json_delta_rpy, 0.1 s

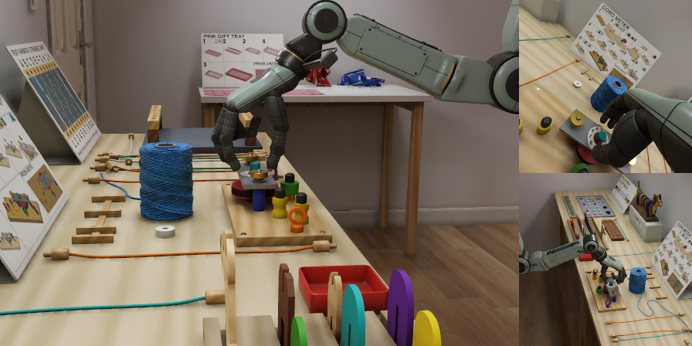R 613 67 89, -1 0 -100, 98 20 -1, 45, tips 20 24 149, 31 88 150, 8 89 149, -13 48 80. Camera 514 1228 318, 7 -97 -21, -100 -8 1

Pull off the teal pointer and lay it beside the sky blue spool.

{"arm": {"position": {"x": 0.0, "y": 0.2, "z": -1.2}}}
